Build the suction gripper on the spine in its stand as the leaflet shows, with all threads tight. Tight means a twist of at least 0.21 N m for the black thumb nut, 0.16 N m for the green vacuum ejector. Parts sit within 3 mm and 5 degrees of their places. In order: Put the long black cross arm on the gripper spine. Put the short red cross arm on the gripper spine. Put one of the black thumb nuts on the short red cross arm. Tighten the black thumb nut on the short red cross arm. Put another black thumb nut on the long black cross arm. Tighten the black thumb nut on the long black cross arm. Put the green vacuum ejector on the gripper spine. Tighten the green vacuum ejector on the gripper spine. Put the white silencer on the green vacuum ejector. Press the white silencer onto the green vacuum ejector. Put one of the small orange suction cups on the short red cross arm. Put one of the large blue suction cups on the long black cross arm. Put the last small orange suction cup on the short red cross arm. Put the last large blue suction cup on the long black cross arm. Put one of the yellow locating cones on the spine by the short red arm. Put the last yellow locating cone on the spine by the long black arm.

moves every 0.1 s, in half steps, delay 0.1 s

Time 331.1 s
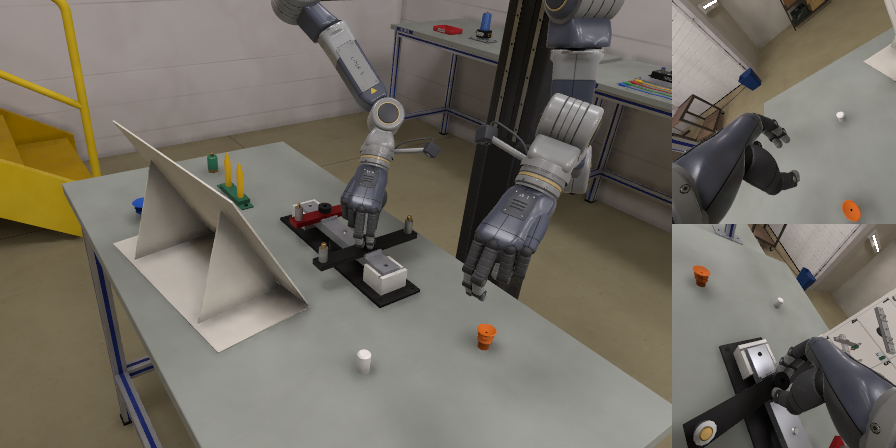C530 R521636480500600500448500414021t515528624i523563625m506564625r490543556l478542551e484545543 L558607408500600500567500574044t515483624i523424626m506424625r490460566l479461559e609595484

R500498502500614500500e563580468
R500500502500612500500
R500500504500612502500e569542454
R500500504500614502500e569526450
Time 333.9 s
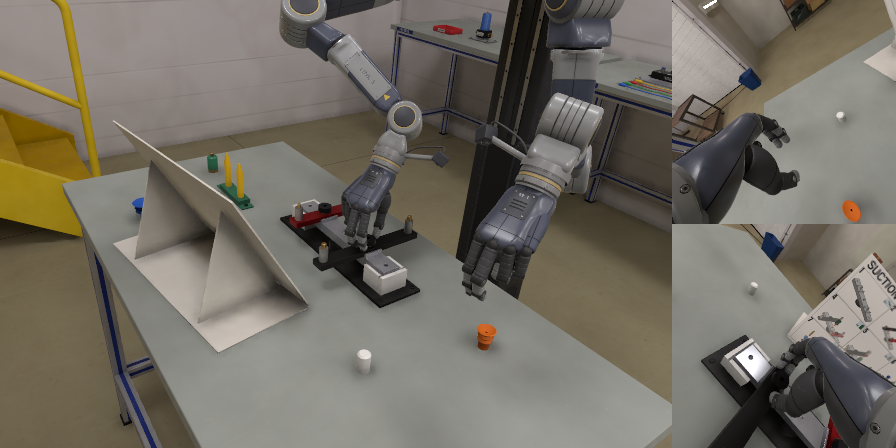C530 R521636481499600501456500410037t515521624i524572625m506573625r490540566l479539559e481540546 L558607408500600500567500574044t515483624i523424626m506424625r490460566l479461559e609595484

R500498500498388498500
R498498498498388498500
R500496496498388498500
R500494494498388498500e529464449
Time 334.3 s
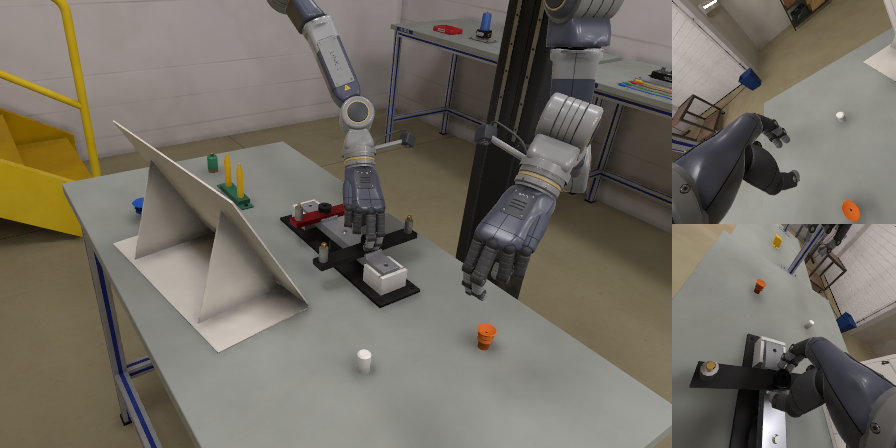C530 R522637482500600500538501408037t515521624i524572625m506573625r490540566l479539560e480525543 L558607408500600500567500574044t515483624i523424626m506424625r490460566l479461559e609595484

R502494494498388498500e523506465
R502498498500388500500e519546476
R500498498500388500500e523574481
R496498498500388500500e539582471
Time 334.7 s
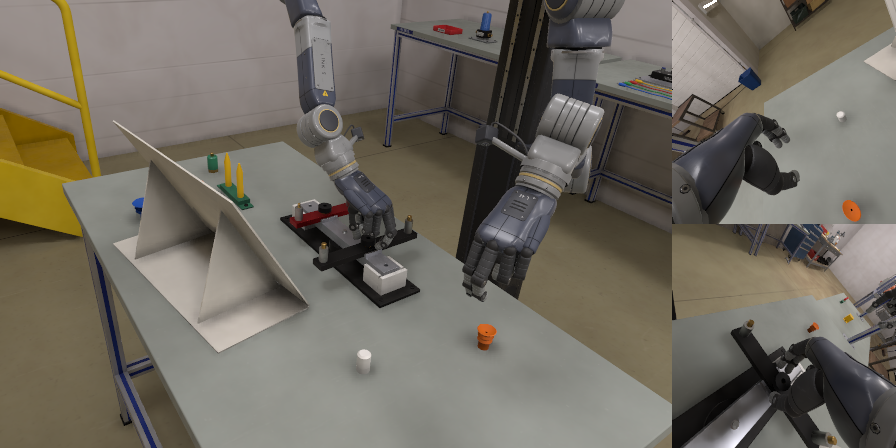C530 R522636481500600499591500458037t515521624i524572625m506573625r490540566l479539560e483527538 L558608408500600500567500574044t515483624i523424626m506424625r490460566l479461559e609596484

R496500500502388502500
R502502500502388502500
R506498496500388500500e596538427
R506496498500388500500
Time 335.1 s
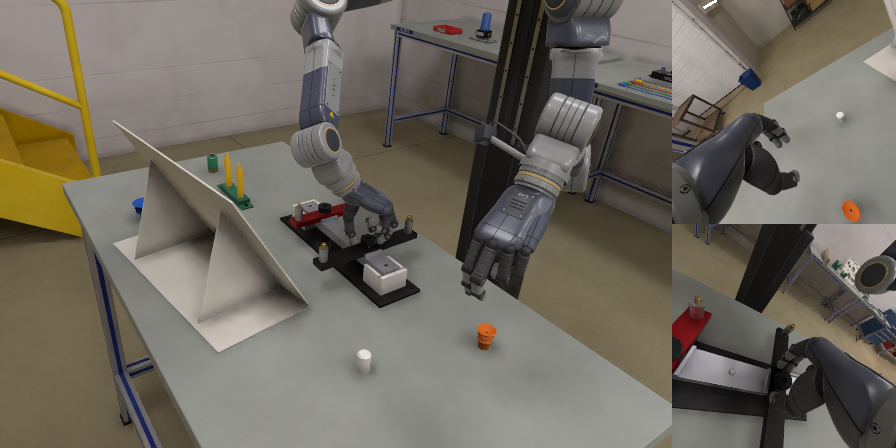C530 R521637481500600500586500551037t515521624i524572625m506573625r490540566l479539560e501542524 L558607408500600500567500574044t515483624i523424626m506424625r490460566l479461559e609595484

R504498500500388500500
R504498500500392500500e577512462
R504498500500406500500
R506500500500428500500
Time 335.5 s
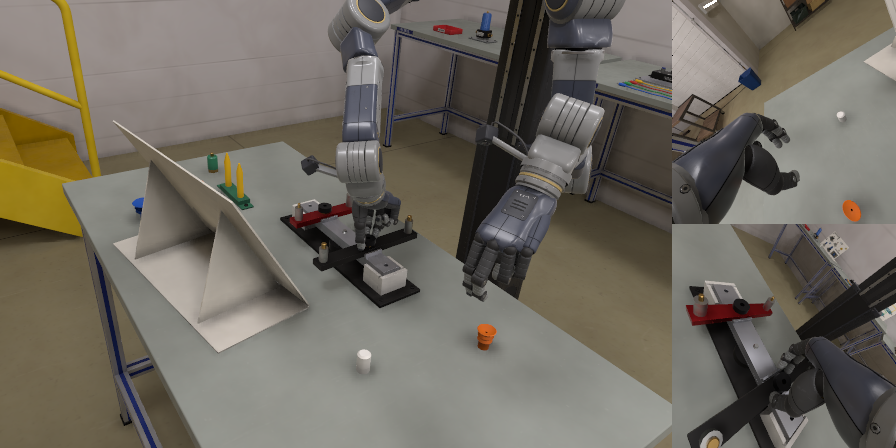C530 R521636481500600500522500598037t515521624i524572625m506573625r490540566l479539560e515543516 L558607408500600500567500574044t515483624i523424626m506424625r490460566l479461559e609595484

R504500500500460500500
hold
hold
hold
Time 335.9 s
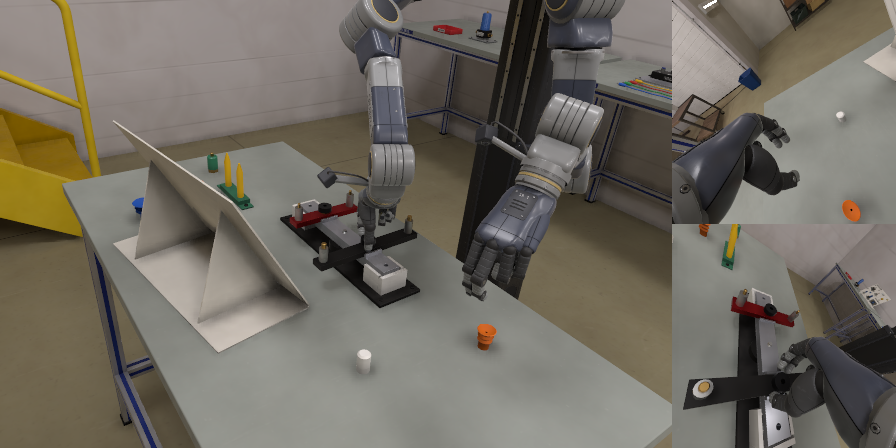C530 R521636481500600501496499600037t515521624i524572625m506573625r490540566l479539560e517543515 L558607408500600500567500574044t515483624i523424626m506424625r490460566l479461559e609595484

R504498504t500505500i500496500m500496500
R504498506498504500500i500495500m500495500
R502498504498506500500t500505500i500495500m500495500
R502498502500506500500t499500500i500495500m500495500
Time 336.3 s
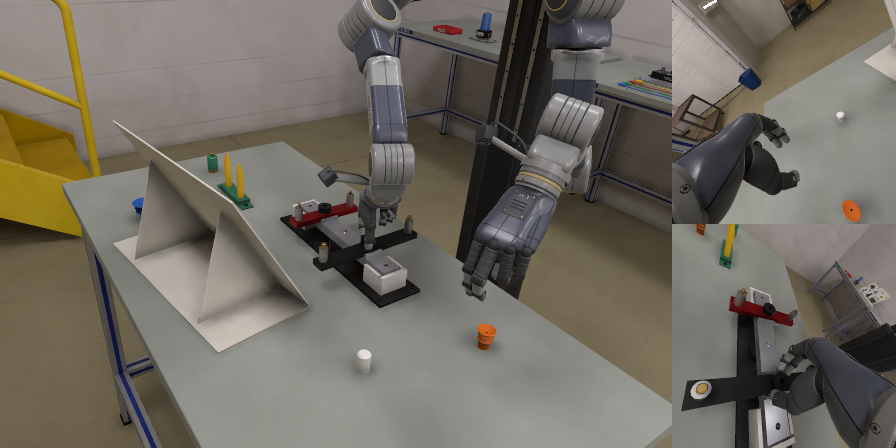C530 R521636481500600500498500600029t515524625i524568625m506569625r490540566l479539560e517542515 L558607408500600500567500574044t515483624i523424626m506424625r490460566l479461559e609595484

R502500504500506500500t500499500i500495500m500495500
R502500504500510500500i500495500m500495500
R500498502500532500500i500495500m500495500
R500498502500558500500t500505499i499499499m500498499
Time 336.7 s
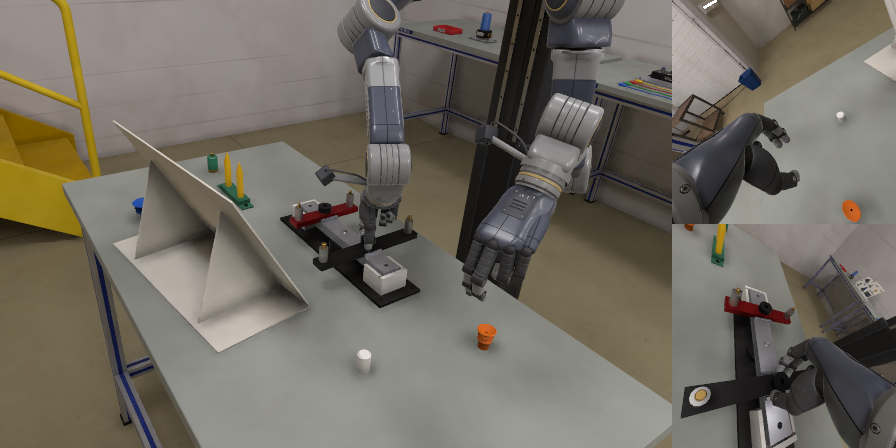C530 R521636481500600500511500599025t515524625i524563626m507564626r490540566l479539560e516544516 L558607408500600500567500574044t515483624i523424626m506424625r490460566l479461559e609595484

R500500502498584500500t501513497i499495498m499494497r500500498l500501498
R502502502498604500500t502520495i498492497m499490495r500500497l501500497
R502500502500612500500t502521494i498490497m499489495r500500497l501500497
R502498502500612500500i498490497m500488495r500500497l501500497
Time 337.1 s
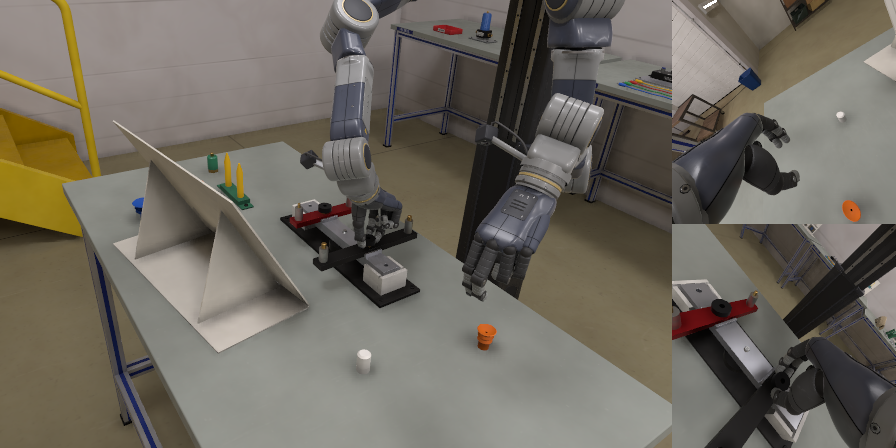C530 R522637481500600500574500567021t516527624i524562625m506564625r490540563l479539557e503545524 L558607408500600500567500574044t515483624i523424626m506424625r490460566l479461559e609595484

R502500502500612500500t501520494r500500497
R500500502498612500500r500500497l500500498
R500498502498612500500m499489496r500500497l500500498
R500498502498612500500
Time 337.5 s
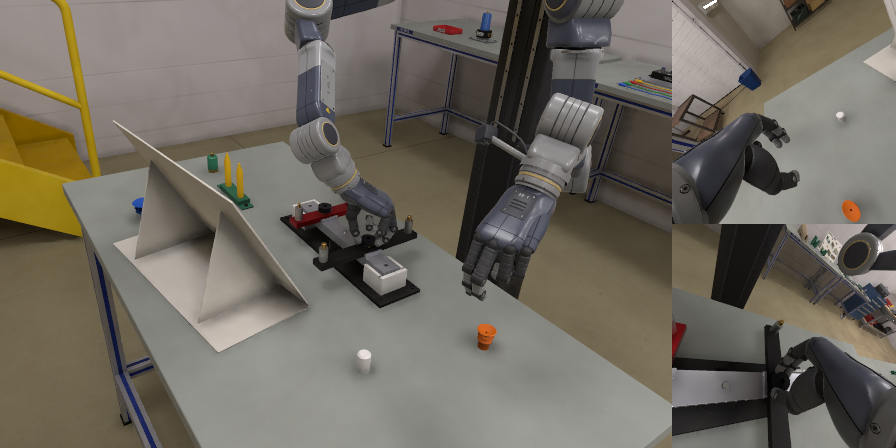C530 R522637481499600500600501499021t515527624i524562625m507564625r490540560l479539554e488544538 L558607408500600500567500574044t515483624i523424626m506424625r490460566l479461559e609595484

R500498502500610500500r500501497l500501498
R498500502500604500500
R498500502498576500500
R498498504498544500500r499501499l500501499
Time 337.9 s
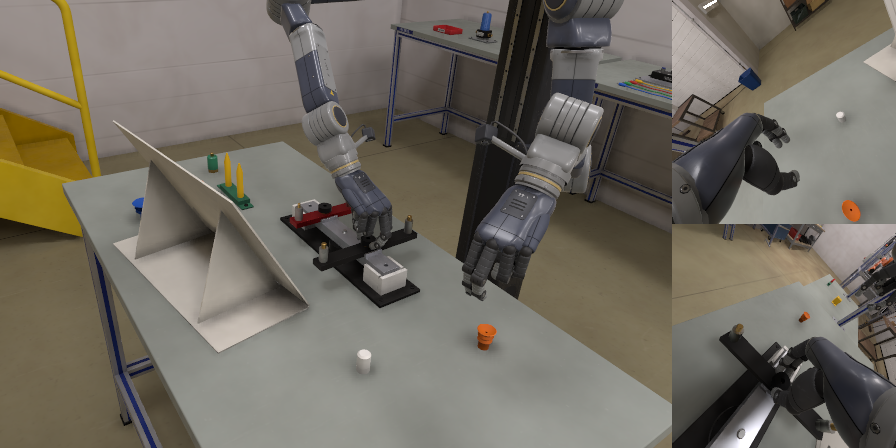C530 R522636481500600500567500426021t515528624i524562625m506564626r491541557l479540552e477534550 L558607408500600500567500574044t515483624i523424626m506424625r490460566l479461559e609595484

R500500502500528502500
R500500502500526502500
R500500504500524502500t501519494r500502499l500501499
R500500504500524500500
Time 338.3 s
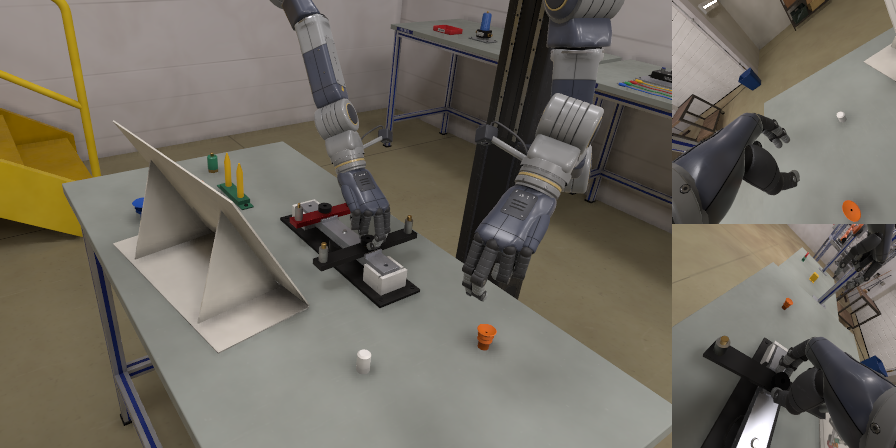C530 R522637481500600500550500413020t515528624i524562625m506564626r490542556l478541551e479526544 L558607408500600500567500574044t515483624i523424626m506424625r490460566l479461559e609595484

R500498502500524500500
R500498502500524500500e515480474
R500498504500528500500e506494488
R500498502500546502500e508500488 Le496500500
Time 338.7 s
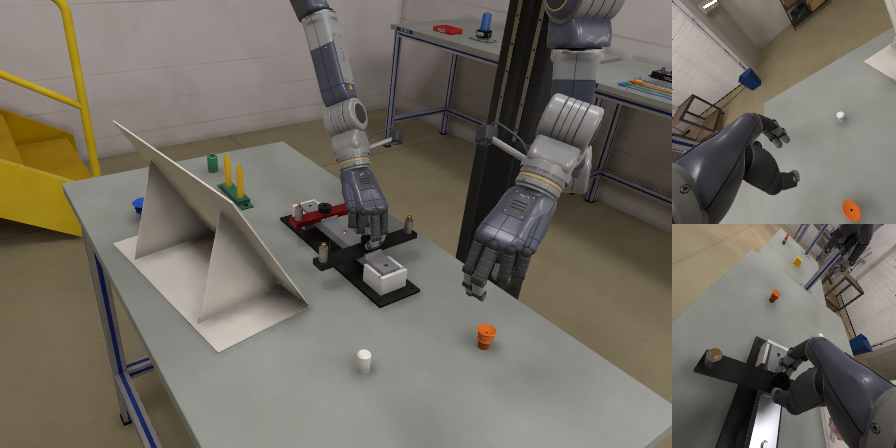C530 R522636480501600500535500406021t515527624i524562625m506564626r490543556l478542550e482522539 L558608408500600500567500574044t515483624i523424626m506424625r490460566l479461559e609596484

R500498502500564502500e508512488
R498500504500578500500e500540504
R500498504500592500500e491586530
R500500504500606500500e499632546
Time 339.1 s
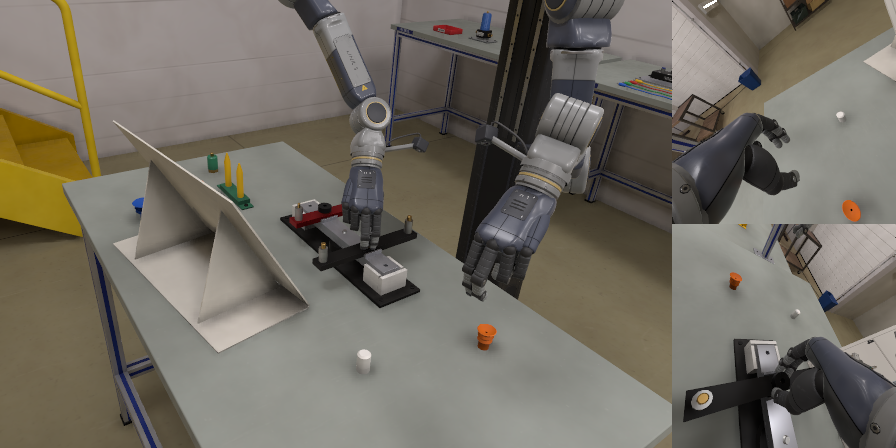C530 R522637480500600499475499403020t514527624i524562625m506564626r490543556l478542550e482532541 L558607408500600500567500574044t515483624i523424626m506424625r490460566l479461559e608595484

R498500506502612500500
R498500506502614500500
R500500504500614502500e565576466
R500500504500614502500
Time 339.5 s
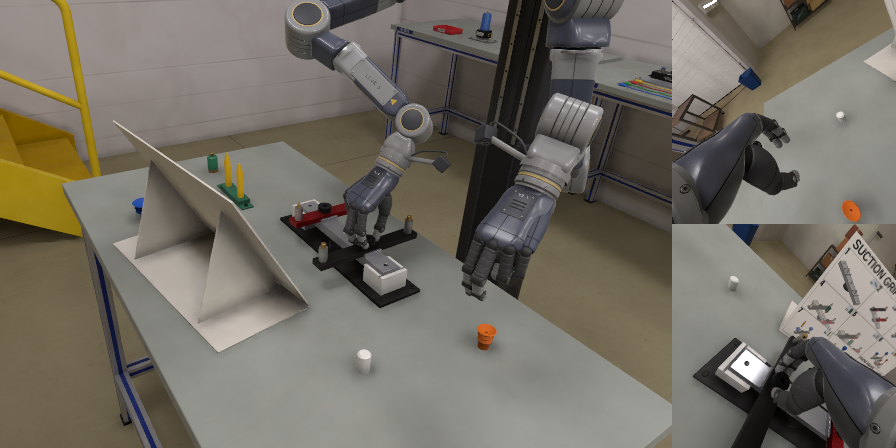C530 R521637480501600500417501445020t515528624i524562625m506564626r490543556l478542550e487551542 L558607408500600500567500574044t515483624i523424626m506424625r490460566l479461559e608596484

R500500506500612502500e569540454
R500500506500612500500e567524452
R502500506500614500500
R502498506500610500500e561516466
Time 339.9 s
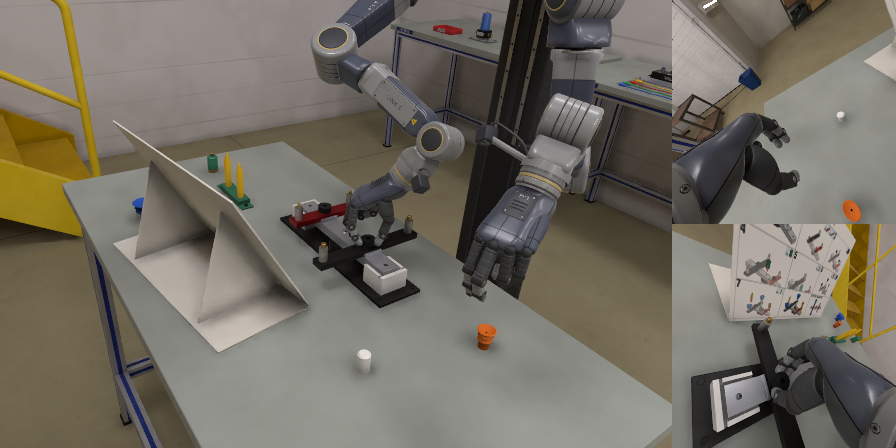C530 R521637481500600500407500537021t516527624i524562625m506564626r490543556l478542550e506562532 L558607408500600500567500574044t515483624i523424626m506424625r490460566l479461559e608595484

R502498506500594502500t499519494
R504498504500572502500
R504498504500540500500
hold
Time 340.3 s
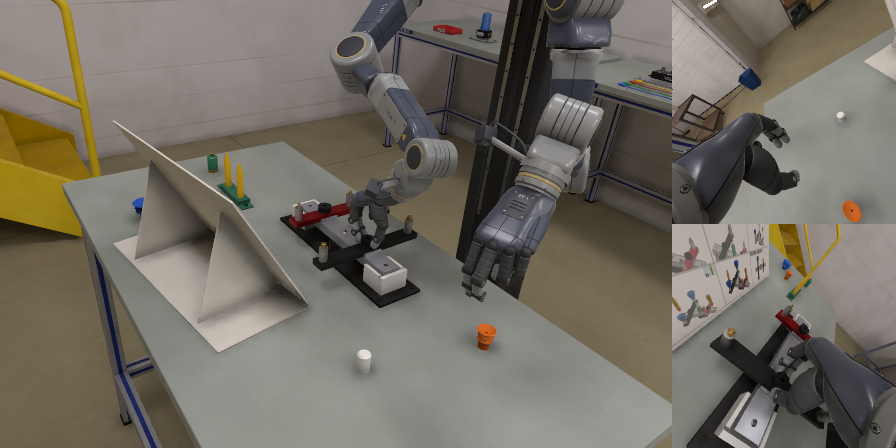C530 R521637481500600501439499579021t516527624i524562625m506563626r490543556l478542550e514563527 L558608408500600500567500574044t515483624i523424626m506424625r490460566l479461559e608595484

R502498504498502500500
hold
hold
R504498504498496500500t499515496i499493498m500492497
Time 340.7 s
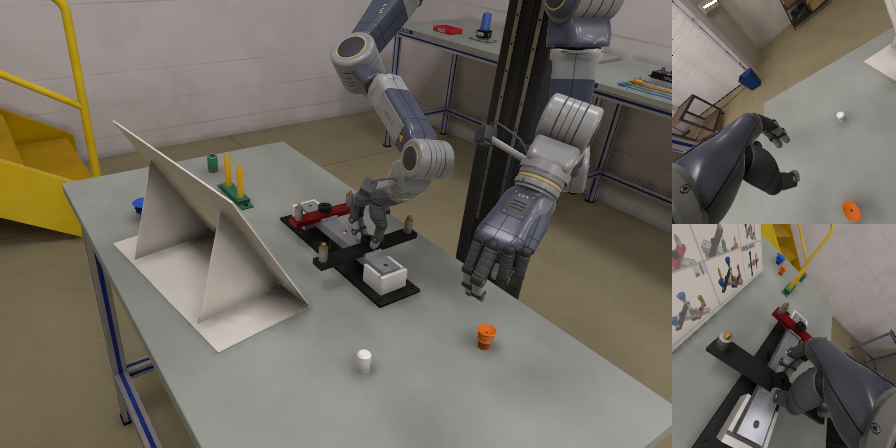C530 R521637481500600501440500580021t516527624i524562625m506563626r490543556l478542550e514563527 L558608408500600500567500574044t515483624i523424626m506424625r490460566l479461559e608595484

R504498504498494500500t499505499i500497499m500497499
R504498502500492500500t500499500i500501500m500501500
R504500502500488500500t499498500i499502500m500502500
R502500502498468502500t499497500i499503500m500503500e486496504
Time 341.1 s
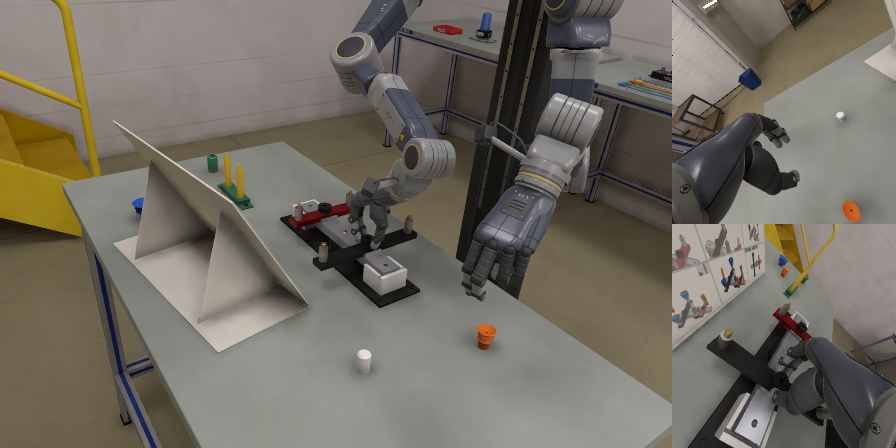C530 R521637481501600501437500578024t517525624i525564625m506565626r490543556l478542550e513563528 L558607408500600500567500574044t515483624i523424626m506424625r490460566l479461559e608595484

R500498500498442502500t499496500i499503500m500504500
R498498500498416500500t499494500i500508500m500507500r500498504l500498504
R498498500498398500500t499498500i500508500r500499503l500499503e445486529
R498500500498390500500i500504500r500498506l501498505
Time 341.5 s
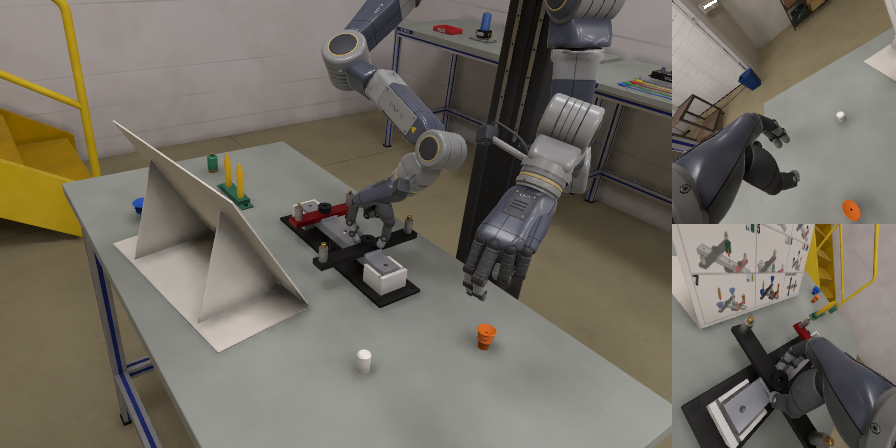C530 R522637481500600500404500529037t515520624i524572626m506572626r490542559l478540553e505562532 L558607408500600500567500574044t515483624i523424626m506424625r490460566l479461559e608596484

R500498502500390500500r500499504l501499503e435466534
R502498502500390500500i500499500r500500504e433452534
R500498500498390500500r500500502l500500502
R500498502500392500500r500500502e437440540
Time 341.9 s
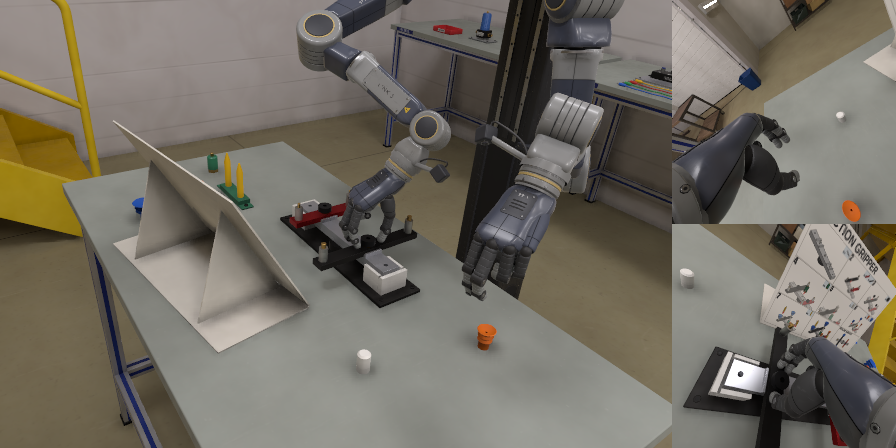C530 R521637481500600500410500457037t515521624i524573626m506573626r490541563l479539556e494556538 L558607408500600500567500574044t515483624i523424626m506424625r490460566l479461559e608596484

R502498502500392500500r500500502l500500502e443428534
R502500502500390500500r500500502
R500500502500390498500r500499501l501500502e459440541
R500496500498392498500r500499501e474428517
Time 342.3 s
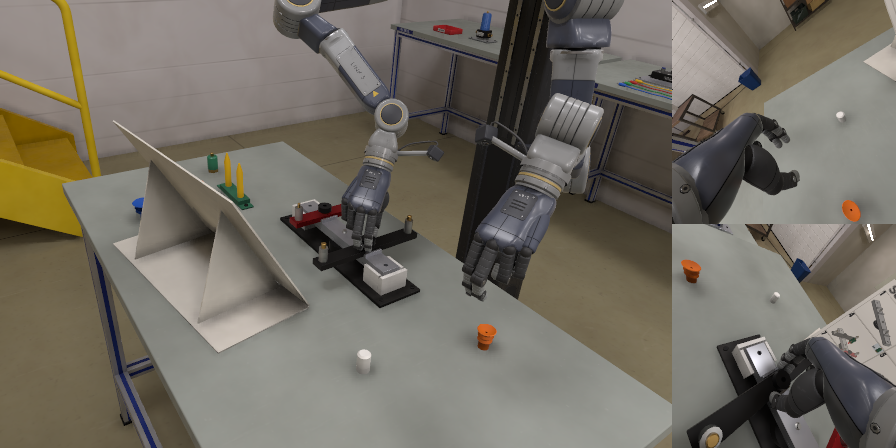C530 R522637481499600501470501404037t515521624i524573626m506572626r490541566l478539559e481542545 L558607408500600500567500574044t515483624i523424626m506424625r490460566l479461559e608596484

R498496500498392498500
R500496498498390498500
R500496496498390498500
R502496494498390498500e527486455 Le500500500
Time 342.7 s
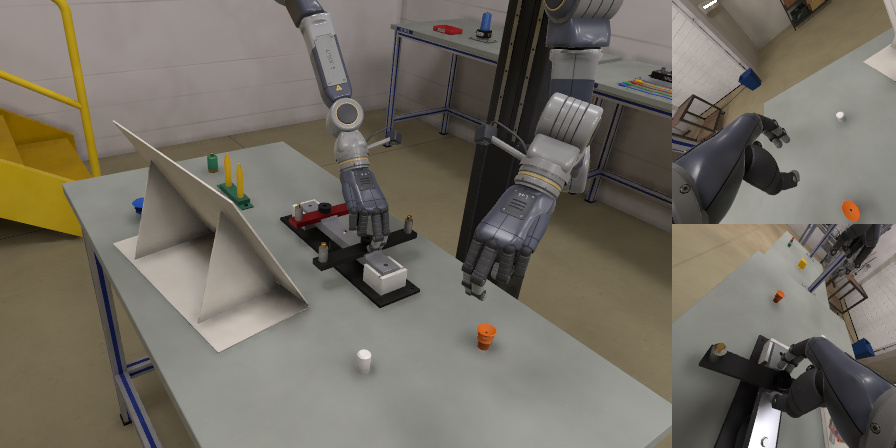C530 R522637482500600500550500414037t515521624i524573626m506572626r490540566l479539560e479526544 L558607408500600500567500574044t515483624i523424626m506424625r490460566l479461559e608596484

R502496494500390498500e521528473
R502496498500390500500e521556479
R498498502500394502500e529566475
R498498500500410500500e535566473
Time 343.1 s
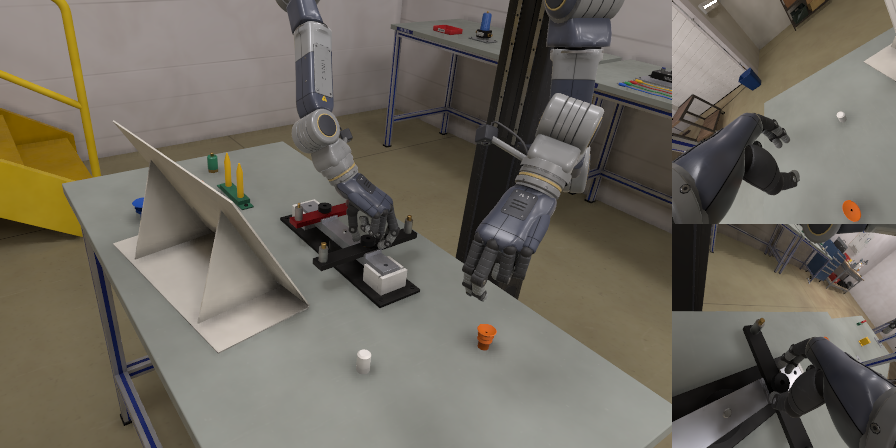C530 R522637481500600499598500479037t515521624i524573626m506572626r490540566l479539560e484529537 L558607408500600500567500574044t515483624i523424626m506424625r490460566l479461559e608595484

R500500500502432500500e537554473
R502500500502462500500
hold
R502498502
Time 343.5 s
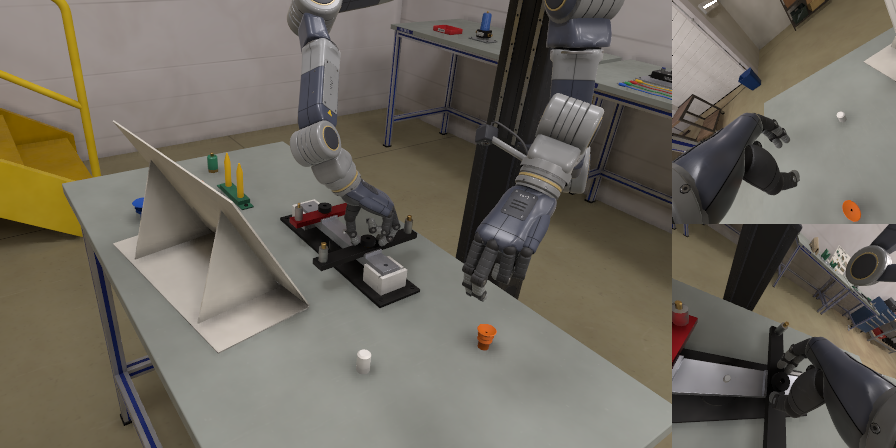C530 R522637481500600500598500522037t515521624i524573626m506572626r490540566l479539560e491540532 L558607408500600500567500574044t515483624i523424626m506424625r490460566l479461559e608596484

hold
Rt500504500i500495500m500495500
R502498500500502500500t500505500i500494500m500494500
R502496500500504500500t500505500i500494500m500494500
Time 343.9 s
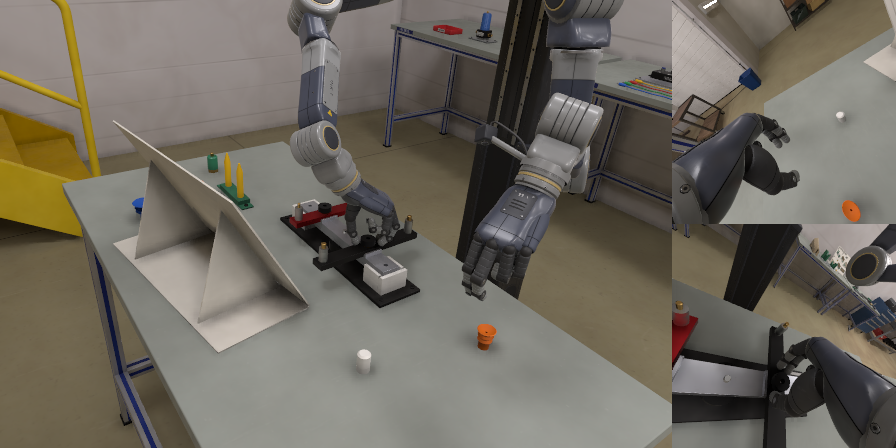C530 R522637481500600500598500521030t515524624i524569626m506568626r490540566l479539560e491539532 L558607408500600500567500574044t515483624i523424626m506424625r490460566l479461559e608596484

R502498500498506500500t500504500i500494500m500494500
R502498502498506500500t500499500i500494500m500494500
R502498504500506500500i500494500m500494500
R500498502500512500500t500505499i500498499m500498499
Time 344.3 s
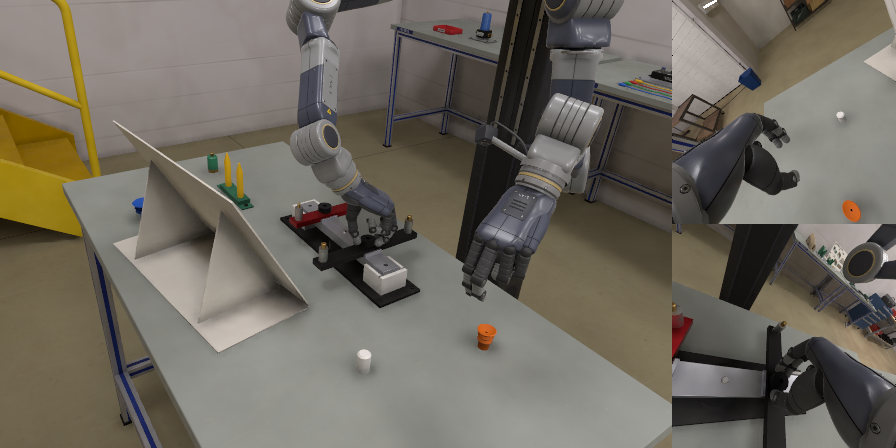C530 R522636481500600500598500517025t515523625i524563626m506563626r490540566l479539560e490539532 L558607408500600500567500574044t515483624i523424626m506424625r490460566l479461559e608596484

R498500502500536500500t501515497i499496498m500496497r500500498l500500498
R498500502500564500500t502523494i498492497m499492496r500500497
R500498504500578500500t503524493i498490496m499490495r500500497l501500497
R502498504498580500500i498489497r500500497
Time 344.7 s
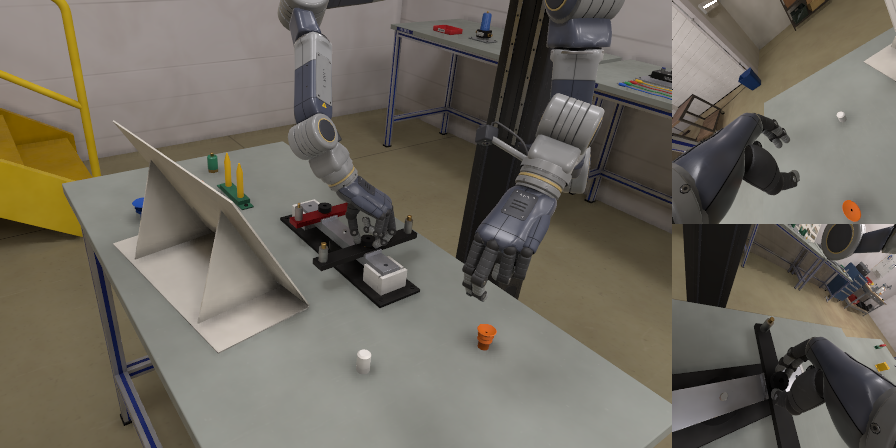C530 R522637481500600501597500476021t514527624i524563625m506562625r490540564l479539557e483537541 L558607408500600500567500574044t515483624i523424626m506424625r490460566l479461559e608596484

R504498504498578500500m500489496r500500497l501500497
R504498504500574500500r500500497
R502498504500546500500r500500497l500500498
R502498504500516500500i498489496r500500497l500500498
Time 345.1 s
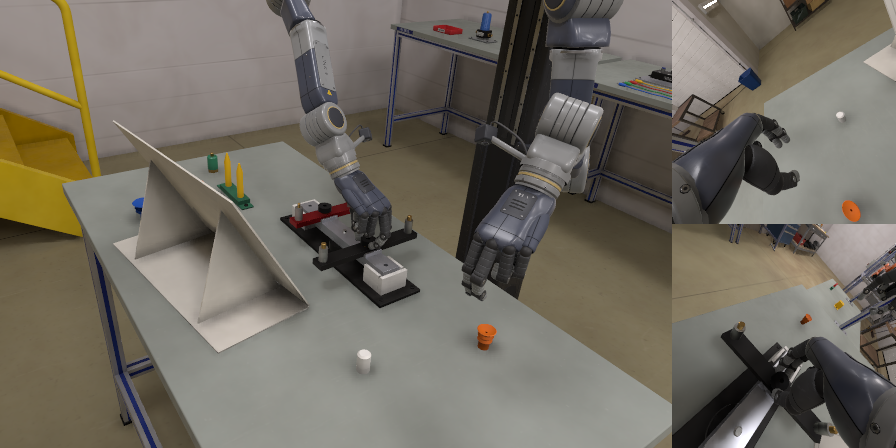C530 R522637481500600500574500433021t513527624i524563626m506563626r490540560l479539554e478531546 L558607408500600500567500574044t515483624i523424626m506424625r490460566l479461559e608596484

hold
Rt506522493r500501498l500501498
R502498504500506500500
R504498502500536500500
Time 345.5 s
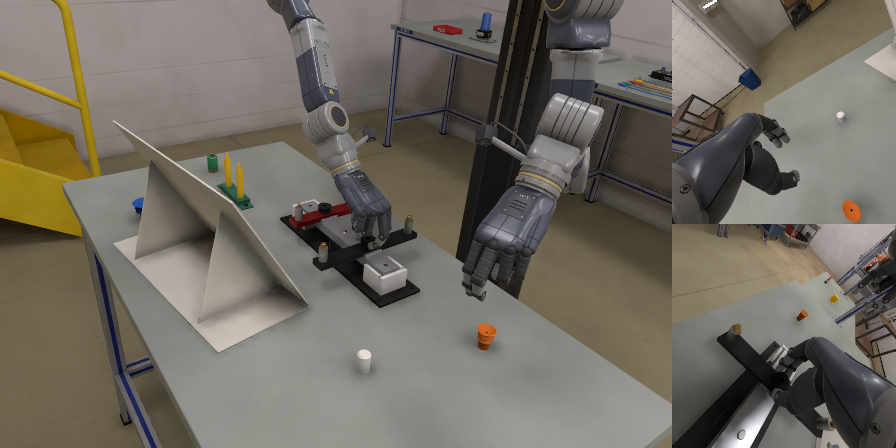C530 R522637480500600500572500431021t514527624i524563625m506563626r491540557l479540552e478531546 L558607408500600500567500574044t515483624i523424626m506424625r490460566l479461559e608596484

R506498502500568500500r499501499l500501499
R506498502500582500500
R504498502500580500500e527472455
R502498502500554502500t508523493m499488495r500502499
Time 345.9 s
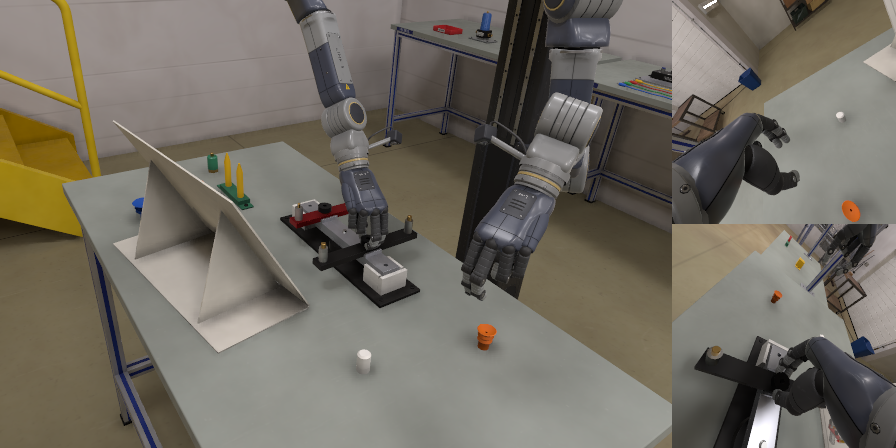C530 R522637480501600500526500403020t512526624i523561625m506563626r490541557l478541551e483523539 L558607408500600500567500574044t515483624i523424626m506424625r490460566l479461559e608595484

R500498504500524502500
R498498504
hold
R498498502500502500500t509522494i499492498m500486494l500501500
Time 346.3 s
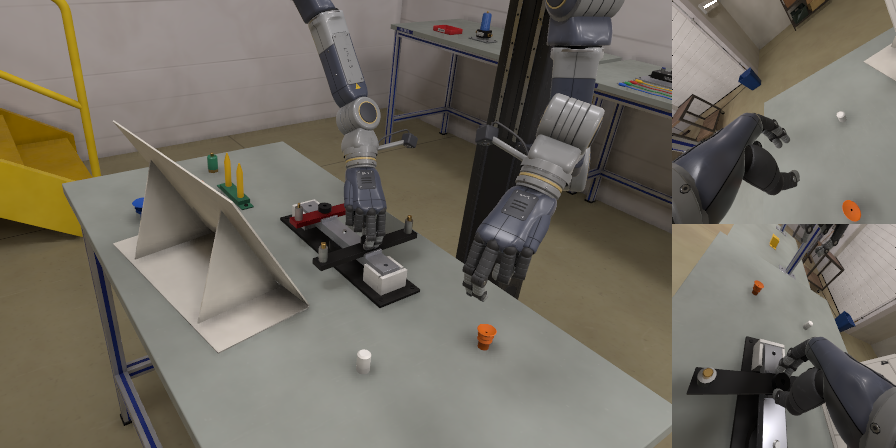C530 R522637480500600500516500401020t512527624i523561625m506564626r490543556l478541551e483523538 L558608408500600500567500574044t515483624i523424626m506424625r490460566l479461559e608595484

R500498500500530500500e500510500
R500498500500566500500e498538506
R500500502500584502500e491578526
R498500504500586502500t510523493e495604538
